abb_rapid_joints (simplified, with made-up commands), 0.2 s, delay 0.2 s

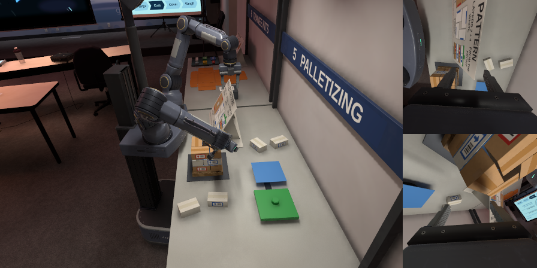R joints 50 38 35 105 10 48 -85, 441 -199 179, 8 75 -66, -86 39 34, 95. L joints -24 24 6 88 -20 79 -44, 435 75 362, 0 0 -100, 98 18 0, 66. Torso joints 583. Base. Camera 530 -1178 919, -18 80 -57, 98 17 -7
T_ROB_R: MoveAbsJ [49.8,38.5,35.4,104.7,10.0,48.4,-84.9], v10, fine, tool0;
T_ROB_R: g_MoveTo 94.8;
T_ROB_L: MoveAbsJ [-24.1,23.6,6.3,88.4,-20.2,78.9,-43.8], v10, fine, tool0;
T_ROB_L: g_MoveTo 65.8;
Set_torso [583.0];
Set_base [0.0,0.0,0.0];

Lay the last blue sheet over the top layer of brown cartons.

T_ROB_R: MoveAbsJ [50.4,41.4,32.7,102.5,16.4,46.5,-75.6], v80, fine, tool0;
Set_base [0.0,0.1,0.0];
